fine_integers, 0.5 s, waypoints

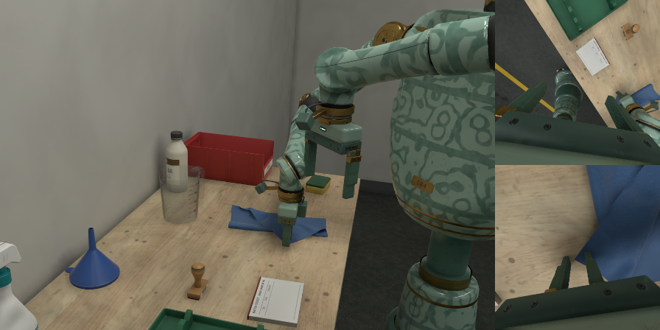R 302 -280 916, -1 -3 -100, -66 -75 3, 27. L 412 -3 1211, 0 0 -100, 0 -100 0, 110. Camera 989 680 1570, -47 -81 -35, -87 49 3
30202,-27986,91614,29140,-10953,-38,2712,41223,-346,121118,-31411,-20,4,11000

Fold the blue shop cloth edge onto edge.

30221,-27996,90878,29107,-10950,-1,46,41220,-360,121120,-31412,-19,-2,11000
